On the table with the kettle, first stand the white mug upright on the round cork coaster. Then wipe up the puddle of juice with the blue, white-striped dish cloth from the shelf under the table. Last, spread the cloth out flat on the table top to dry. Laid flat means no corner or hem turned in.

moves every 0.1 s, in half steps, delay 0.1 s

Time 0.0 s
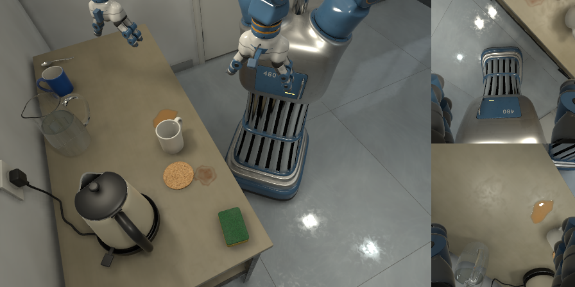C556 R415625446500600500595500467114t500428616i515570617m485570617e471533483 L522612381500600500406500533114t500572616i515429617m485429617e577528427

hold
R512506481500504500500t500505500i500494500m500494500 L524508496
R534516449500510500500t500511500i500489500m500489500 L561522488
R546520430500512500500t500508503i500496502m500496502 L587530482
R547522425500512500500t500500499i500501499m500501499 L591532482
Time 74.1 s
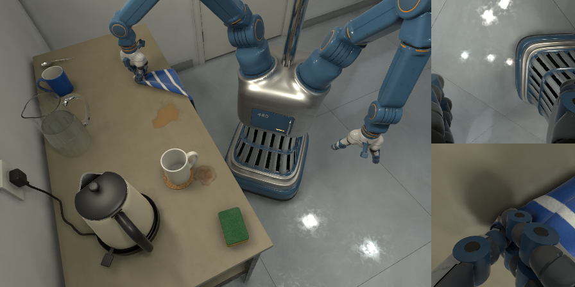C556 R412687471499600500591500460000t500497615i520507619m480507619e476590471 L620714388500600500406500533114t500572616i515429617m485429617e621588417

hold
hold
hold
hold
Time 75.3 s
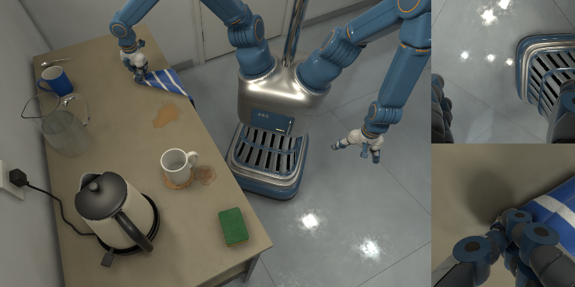C556 R412687471499600500591501460000t500497615i520507619m480507619e476590471 L620714388500600500406500533114t500572616i515429617m485429617e621588417

hold
hold
hold
R503500468500490500500e500500498
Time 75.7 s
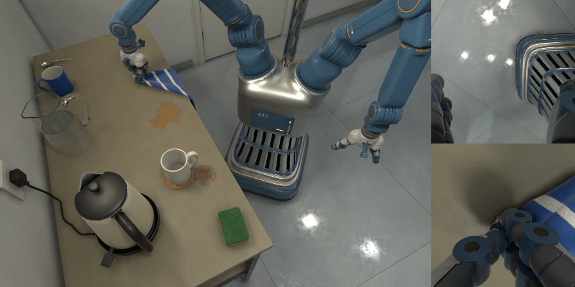C556 R412687471499600500591501460000t500497615i520507619m480507619e476590471 L620714388500600500406500533114t500572616i515429617m485429617e621588417

R506500437500482498500e501502492
R507500427500478500500
R507502427500478500500
R507500427500478500500
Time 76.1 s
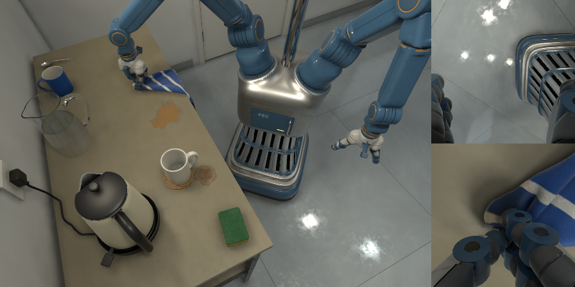C556 R413687458500600500596500472000t500497615i520507619m480507619e477590469 L620714388500600500406500533114t500572616i515429617m485429617e621588417

R509500427500478500500
R514500430500478498500
R514500434500480500500
R514500438500480500500e509508469
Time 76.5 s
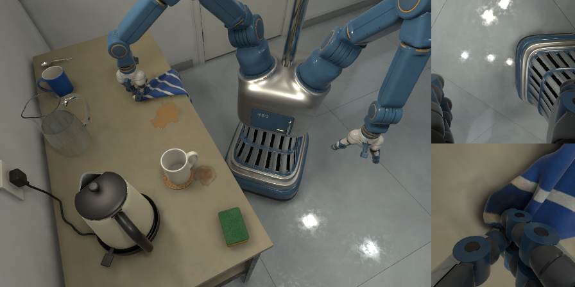C556 R416687442500600500599500489000t500497615i520507619m480507619e478592463 L620714388500600500406500533114t500572616i515429617m485429617e621588418

R517500442500478500500
R519500446500478500500
R518500450500480500500
R518500452500480500500e499504494
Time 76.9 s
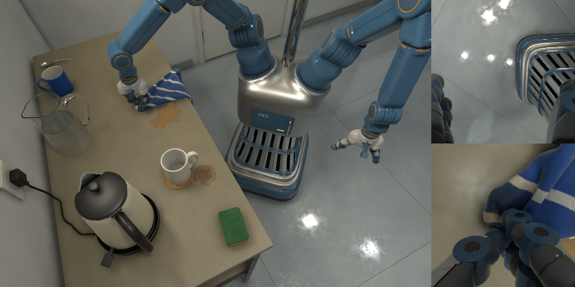C556 R419687429500600501600500505000t500497615i520507619m480507619e480593457 L620714388500600500406500533114t500572616i515429617m485429617e621588418

R518500452498482500500
R516498456498482500500
R516500458500482500500
R514500461500482500500
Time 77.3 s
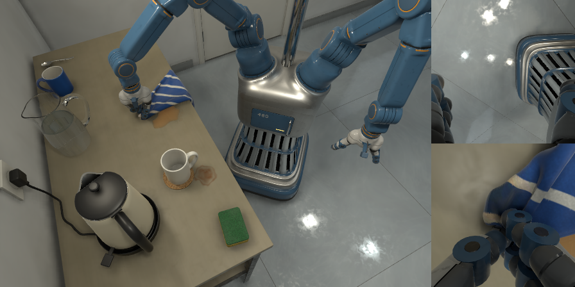C556 R423687419500600500598500520000t500497615i520507619m480507619e480594455 L620714388500600500406500533114t500572616i515429617m485429617e621588418

R513500463500484500500
R513500465500486500500e493506495
R511500465500488500500
R511500467500488500500
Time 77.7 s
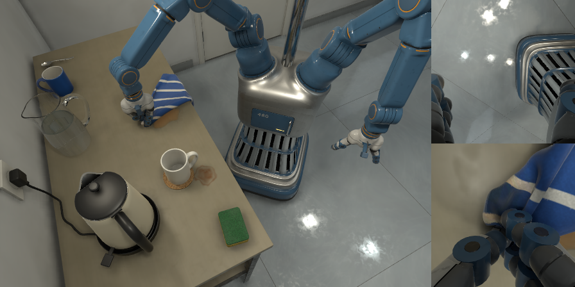C556 R426687410500600501595500532000t500497615i520507619m480507619e480596452 L620714388500600500406500533114t500572616i515429617m485429617e621588417

R513500465500488500500
R511500465500490500500
R511500467498490500500
R511500465498490500500
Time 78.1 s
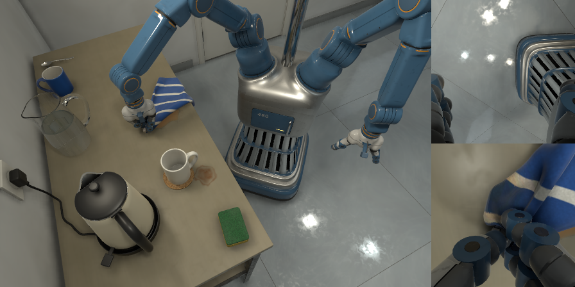C556 R429688403500600501592500540000t500497615i520507619m480507619e480598448 L620714388500600500406500533114t500572616i515429617m485429617e621588417

R511498465500490500500
R509500465500488500500
R507500463500486500500
R503500464500486500500e489518489
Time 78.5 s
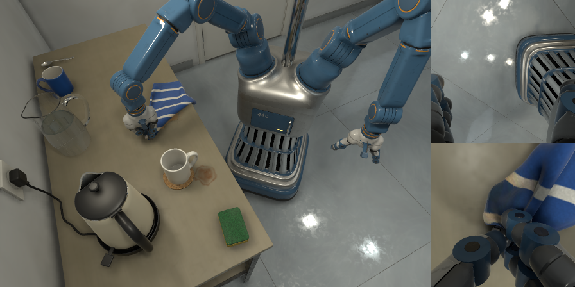C556 R431688395500600500588500548000t500497615i520507619m480507619e481600445 L620714388500600500406500533114t500572616i515429617m485429617e621588417

R501500464500488500500e487520489
R497500466498492500500e492522483
R497500464500494500500
R491500465500496500500
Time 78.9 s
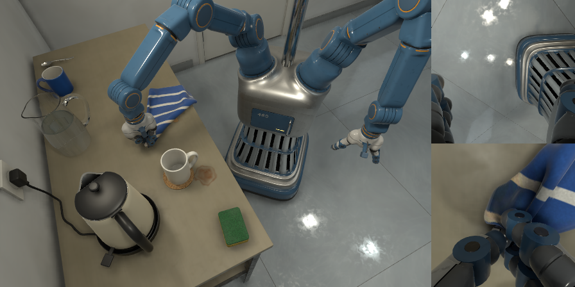C556 R431688387500600500584500555000t500497615i520507619m480507619e479605441 L620714388500600500406500533114t500572616i515429617m485429617e621588417

R487500467
R485500467
R483500467
R479500470
